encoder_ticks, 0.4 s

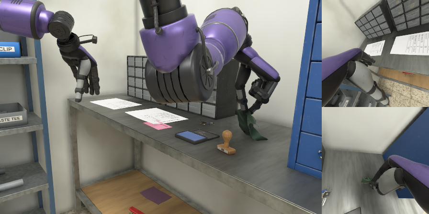R joints 11 14 21 99 -15 -98 60, 623 -738 996, 4 15 -99, 8 -99 -15, 0, tips 27 71 215, 29 95 217, 12 79 110, -18 75 98, -39 73 89. L joints 63 13 -92 88 25 -75 85, 764 -25 1008, 0 0 -100, -100 0 0, 168, tips 26 19 216, 37 -182 218, 7 -183 219, -22 -184 213, -49 -181 180. Torso joints 794. Camera -349 -502 1207, 97 11 -22, 11 -99 1
2173,2204,2285,3174,1873,936,2736,0,27,71,215,29,95,217,12,79,110,-18,75,98,-39,73,89,2760,2201,1003,3044,2335,1198,3016,168,26,19,216,37,-182,218,7,-183,219,-22,-184,213,-49,-181,180,794

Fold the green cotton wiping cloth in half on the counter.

2288,2243,2389,3056,1977,842,2693,0,28,85,210,31,82,212,11,79,110,-18,75,98,-38,73,89,2760,2201,1003,3044,2336,1198,3015,168,26,19,216,37,-182,218,7,-183,219,-22,-184,213,-49,-181,180,794
